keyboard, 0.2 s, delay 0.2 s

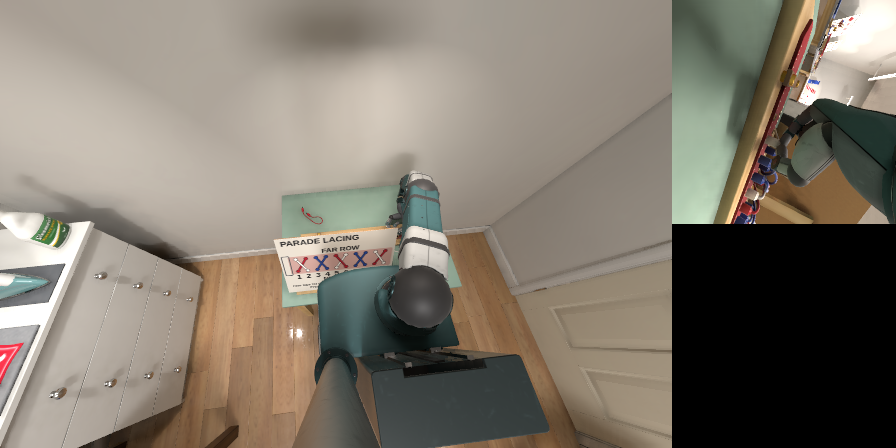R 239 920 428, -75 44 -49, 55 0 -84, 0, tips 17 36 107, 19 49 108, 6 45 63. Base. Head -6 63. Camera 965, 0 89 45, 100 0 0

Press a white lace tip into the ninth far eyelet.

> d2 r6 w2 z9 thumb 0 -3 1 index -1 5 0
